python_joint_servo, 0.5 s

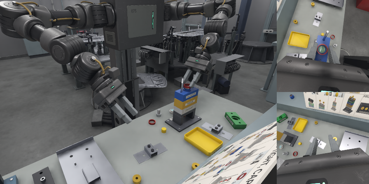R joints 101 73 -121 107 -25 -4 -90, 578 -432 217, 61 35 -71, 50 -87 0, 37. L joints 95 13 -113 93 -29 11 -98, 532 -75 214, -2 -62 -79, -100 3 0, 35. Torso joints 892. Base. Camera 953 -681 528, -71 54 -45, 61 79 -2
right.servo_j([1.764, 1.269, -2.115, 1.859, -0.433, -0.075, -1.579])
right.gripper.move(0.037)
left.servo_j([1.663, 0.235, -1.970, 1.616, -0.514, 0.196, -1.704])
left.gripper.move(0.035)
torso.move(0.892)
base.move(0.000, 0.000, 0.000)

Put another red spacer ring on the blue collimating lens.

left.servo_j([1.641, 0.227, -1.979, 1.599, -0.504, 0.189, -1.720])
left.gripper.move(0.026)
